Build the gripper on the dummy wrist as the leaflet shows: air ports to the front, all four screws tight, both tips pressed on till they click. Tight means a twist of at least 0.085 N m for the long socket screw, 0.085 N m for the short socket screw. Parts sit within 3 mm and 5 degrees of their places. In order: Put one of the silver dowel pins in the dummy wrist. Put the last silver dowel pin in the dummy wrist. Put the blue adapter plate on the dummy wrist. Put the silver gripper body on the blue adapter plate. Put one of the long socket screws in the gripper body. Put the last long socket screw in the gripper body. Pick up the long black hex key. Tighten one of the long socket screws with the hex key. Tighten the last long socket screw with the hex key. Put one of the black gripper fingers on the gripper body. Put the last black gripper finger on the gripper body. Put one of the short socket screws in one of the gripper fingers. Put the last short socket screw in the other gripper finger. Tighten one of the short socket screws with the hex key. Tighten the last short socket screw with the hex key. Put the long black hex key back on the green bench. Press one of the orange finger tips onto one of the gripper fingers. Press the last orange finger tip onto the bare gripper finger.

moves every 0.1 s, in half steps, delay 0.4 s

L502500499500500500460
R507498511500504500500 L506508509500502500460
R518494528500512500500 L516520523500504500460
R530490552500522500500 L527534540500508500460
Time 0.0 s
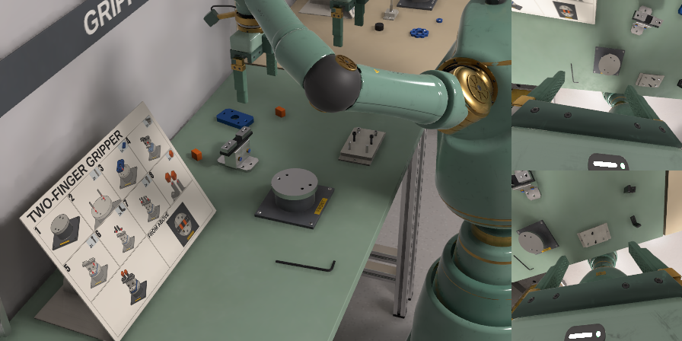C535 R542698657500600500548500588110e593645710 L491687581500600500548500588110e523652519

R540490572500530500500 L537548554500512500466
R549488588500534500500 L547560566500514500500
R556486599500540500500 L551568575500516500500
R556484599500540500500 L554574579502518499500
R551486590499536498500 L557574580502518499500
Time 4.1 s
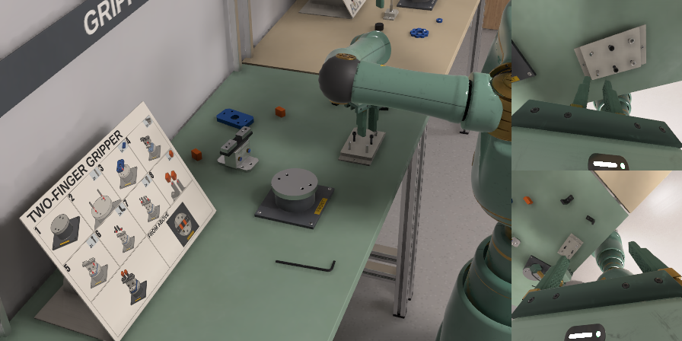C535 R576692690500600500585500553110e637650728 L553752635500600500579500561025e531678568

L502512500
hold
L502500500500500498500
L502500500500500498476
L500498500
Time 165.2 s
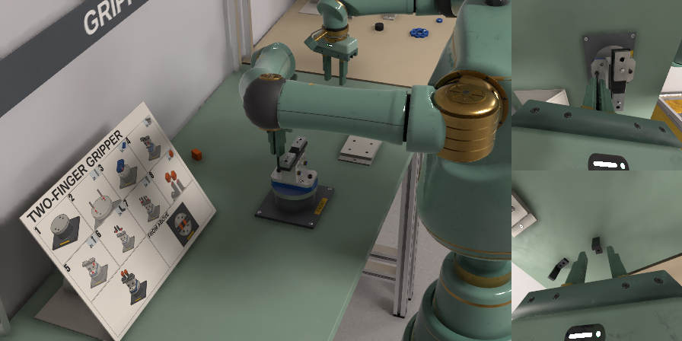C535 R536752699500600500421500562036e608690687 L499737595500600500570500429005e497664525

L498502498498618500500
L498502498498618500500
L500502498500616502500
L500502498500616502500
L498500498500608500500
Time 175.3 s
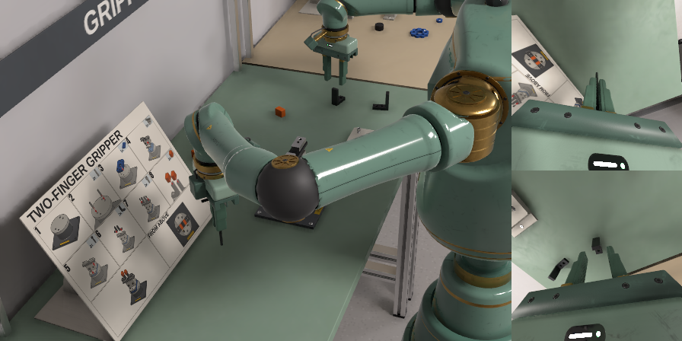C535 R536752699500600500421500562036e608690687 L471731528500600500541500409005e504663464

R500524500
R500512500
hold
hold
R502498500500500500464
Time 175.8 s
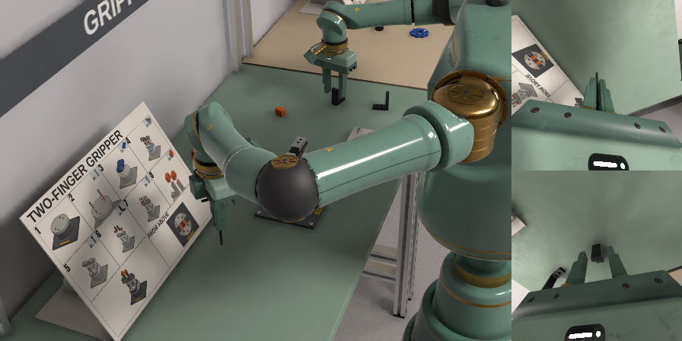C535 R536762698500600500422500563036e607695684 L471731528500600500541500409005e504663464

hold
hold
hold
hold
hold
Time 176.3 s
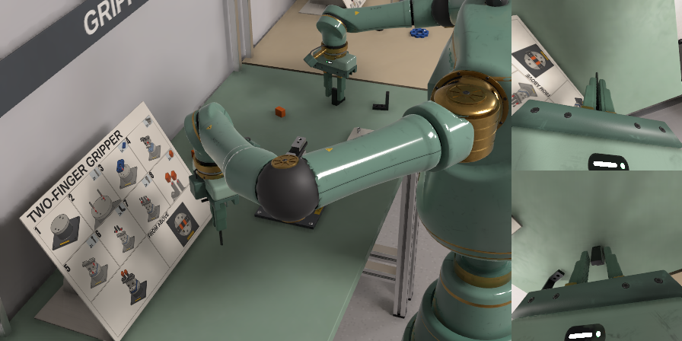C535 R536764698500600500422500563017e606696684 L471731528500600500541500409005e504663464

R500478498500498500500
R498458490500492500500
R490450463500468500500
R482452434498442500500
R476456413498424498500
R474458401498416498500
R474460397498412498500
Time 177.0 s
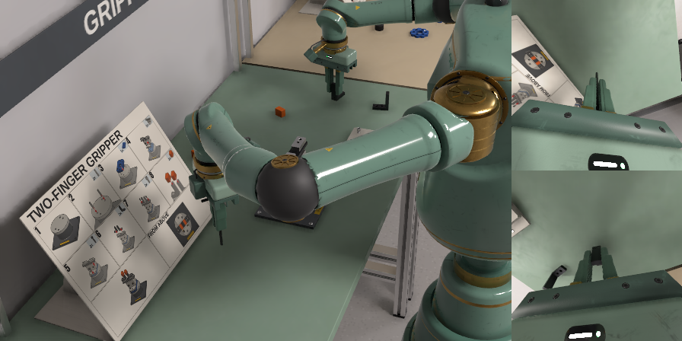C535 R535758697500600501418500558017e607694685 L471731528500600500541500409005e504663464

R472460397498410500500
R472460397498410500500
R472460397498410498500
R472460397498410498500
R472460397498410500500
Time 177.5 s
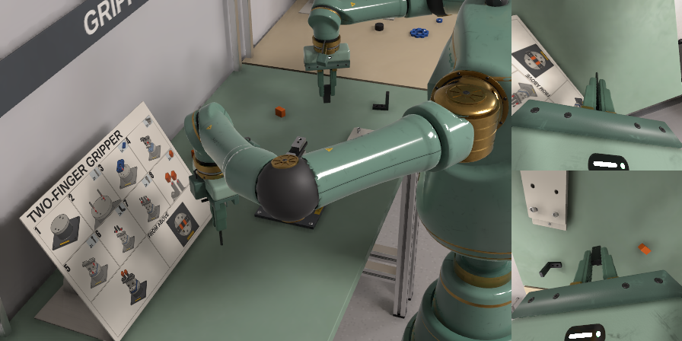C535 R529746672500600500401500486017e602689686 L471731528500600500541500409005e504663464

R474458397498410500500
R474458399498412500500
R472460399498412500500
R472460399498410500500
R472458399498410500500
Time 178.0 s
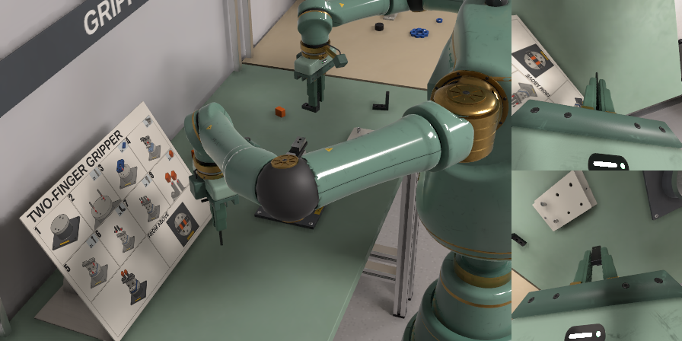C535 R521735644500600500446500416017e586683682 L471731528500600500541500409005e504663464

R472458397498412500500
R474458399498412502500
R474460401498412502500e443466432
R476468409498420500500e451472433
R477480419498428500500e460476435
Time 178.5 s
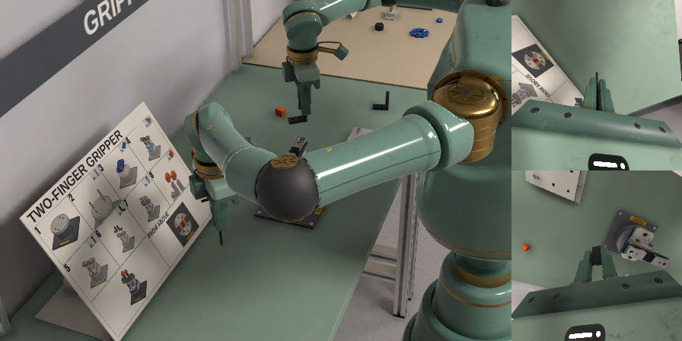C535 R513724616500600500529499404017e566674671 L471731528500600500541500409005e504663464

R482502436498444502500e472492450
R489522455498460502500e482508464
R497530478500478500500
R499524494
R500514500
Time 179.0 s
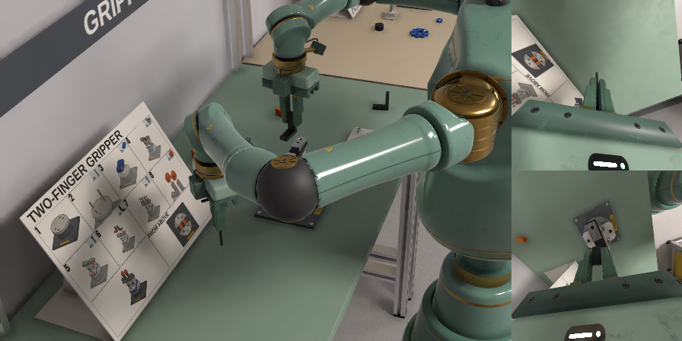C535 R507717591500600499587499450017e550664652 L471731528500600500541500409005e504663464

hold
R502500500
R502500500
hold
hold
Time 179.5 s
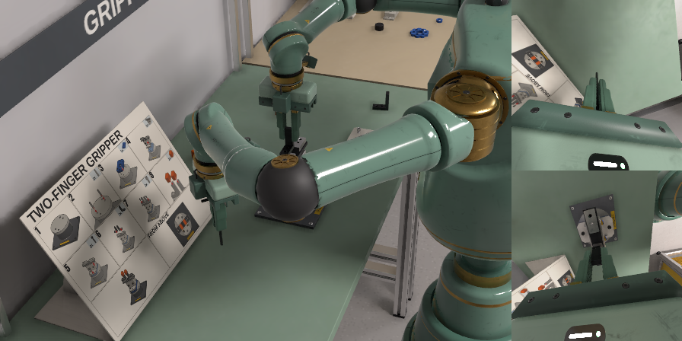C535 R505723587500600499593499463017e548667647 L471731528500600500541500409005e504663464

hold
hold
hold
R502498502
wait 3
R502502500
R502506498500498502500
R502508498
R502506498
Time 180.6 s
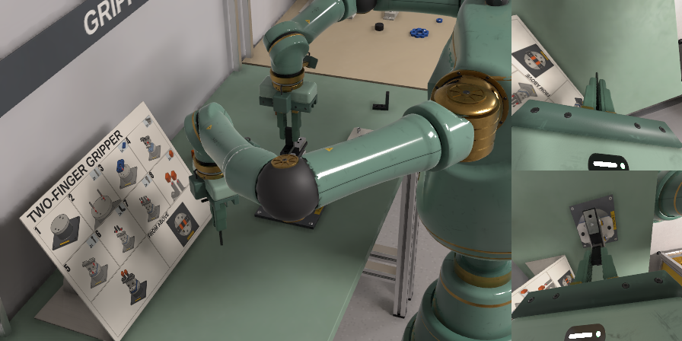C535 R506723587500600499593499462017e548667647 L471731528500600500541500409005e504663464

R502504500
R502504500
R502504500
R500504500
R500504500
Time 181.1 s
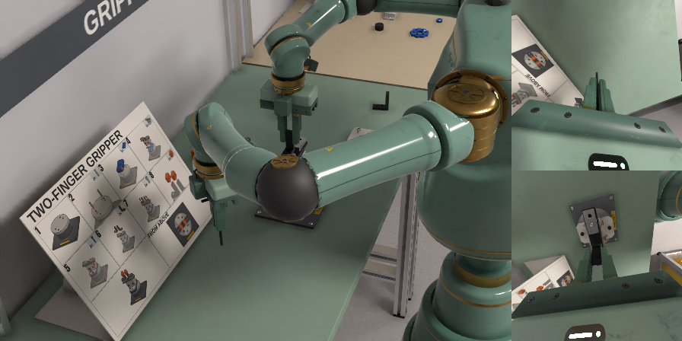C535 R506724587500600499593500463017e548668647 L471731528500600500541500409005e504663464

R502506500
R502506502
hold
R500500502
L502498500
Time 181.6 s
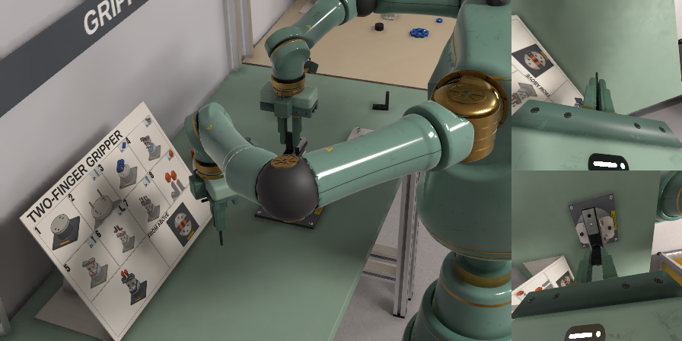C535 R506725586500600499593500463017e548668647 L471731528500600500541500409005e504663464

hold
R502500502502500500514
R502500502502500500512
hold
R500498500
R500486498
R502468498
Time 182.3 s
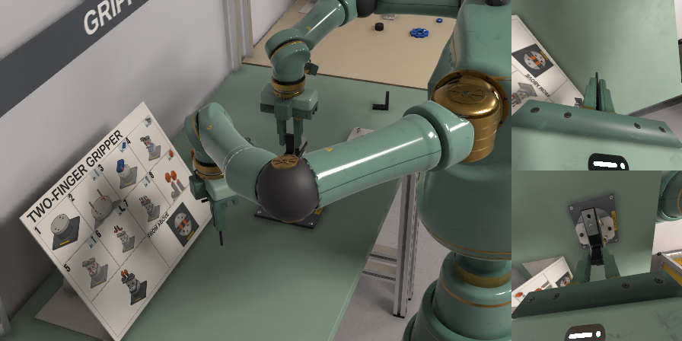C535 R506726587500600499593500463030e548669647 L471731528500600500541500409005e504663464

R507454507500502500500
R516448524500508500500
R530466548498518500500
R548500575500528498500e544514576
R559528592500534498507
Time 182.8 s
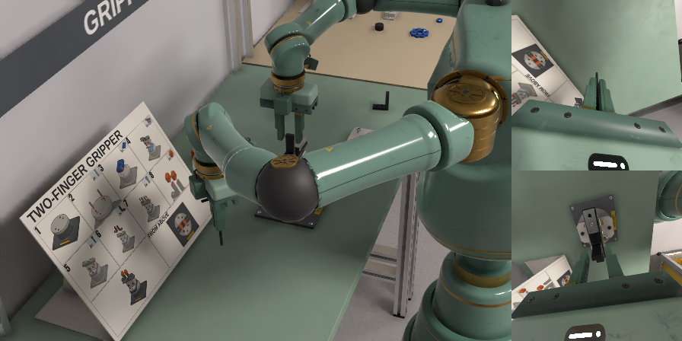C535 R506722587500600500593500463029e548667647 L471731528500600500541500409005e504663464

R562536598500538498500
R562536598500538498500
R562538598502538498500
R562538598502538500500
R564538597502536500500
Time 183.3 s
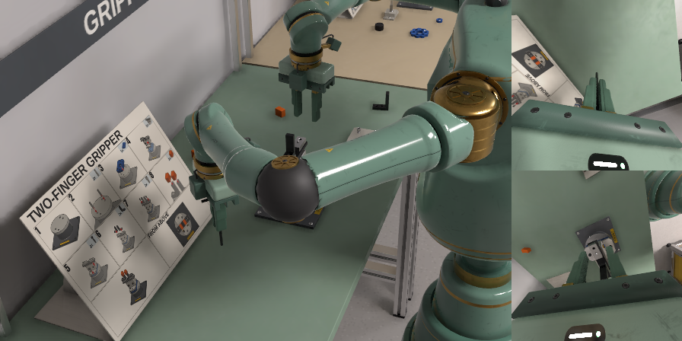C535 R517720605499600499582500443036e557666663 L471731528500600500541500409005e504663464

R564536597502536498500
R561536596500536498500
R561536596500536500500
R562536598502538500500
R562534598502538498500
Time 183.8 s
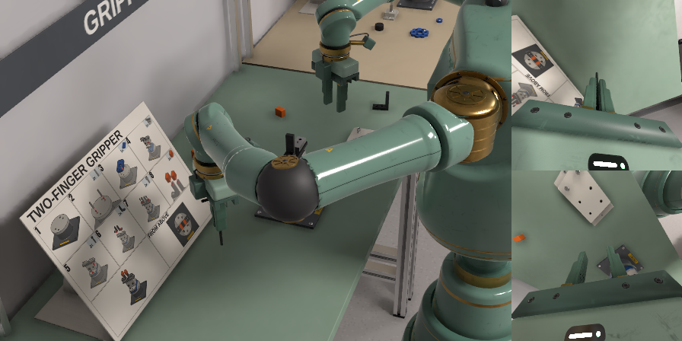C535 R533730631499600500557500418036e582673683 L471731528500600500541500409005e504663464

R560536598500536498500
R560536596500536500500
R561534594502536500500
R557530590502534500500
R551528581502530500500
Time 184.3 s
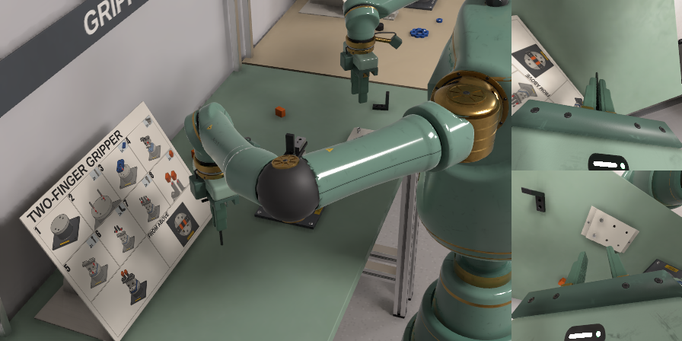C535 R550740658500600499525499403036e611674691 L471731528500600500541500409005e504663464

R543524568502526500500
R535520555500522500500
R527514542500516500500
R519508529502510500500
R511506517502506500500
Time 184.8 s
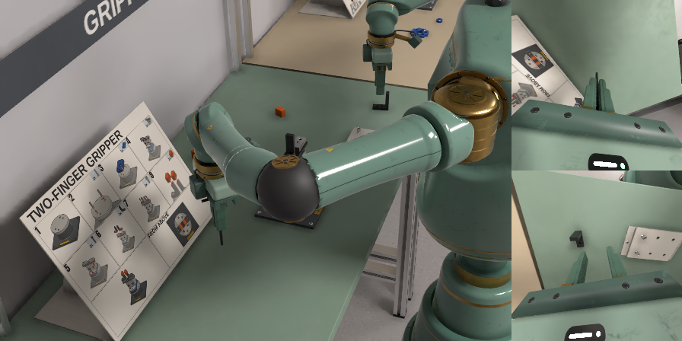C535 R565749682500600500493500400036e632670691 L471731528500600500541500409005e504663464

hold
R502500502
hold
hold
hold
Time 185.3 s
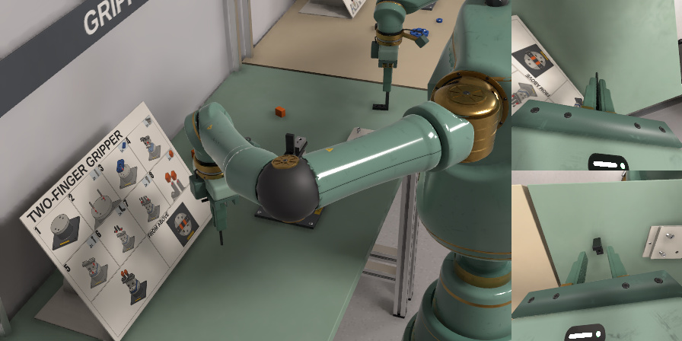C535 R570753691500600500482500402036e637669690 L471731528500600500541500409005e504663464

R502514498
R501530496
R502538498
R502538498
R500530498
R502520500
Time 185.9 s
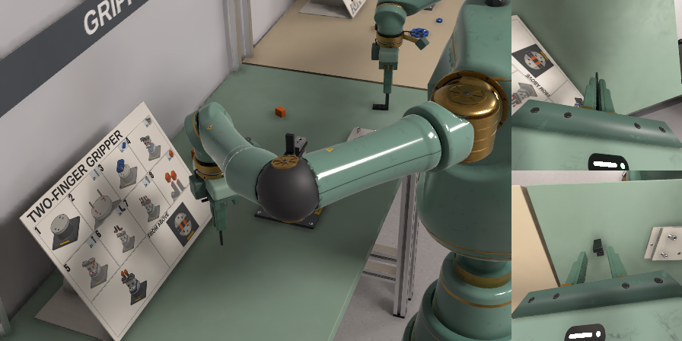C535 R570755691500600500482500402036e637669690 L471731528500600500541500409005e504663464

R500510500
hold
hold
R502498500500500500464
hold
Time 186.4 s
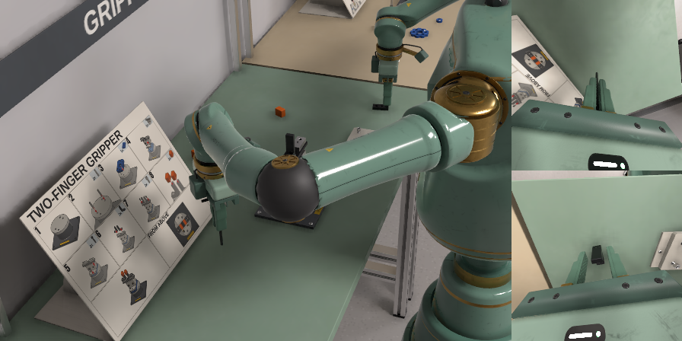C535 R570763690500600500482500402036e634672690 L471731528500600500541500409005e504663464

R500500500
R500500500
hold
hold
R500480498
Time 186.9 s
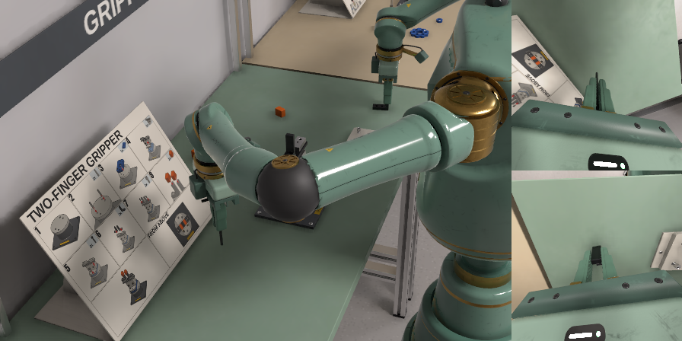C535 R570763690500600500482500402017e634672690 L471731528500600500541500409005e504663464

R495460493500504500500
R481452469500516500500
R465456443500530500500
R449458421500542500500
R441460408498548500500
R439462404498550500500
R439462404500550500500e419520500
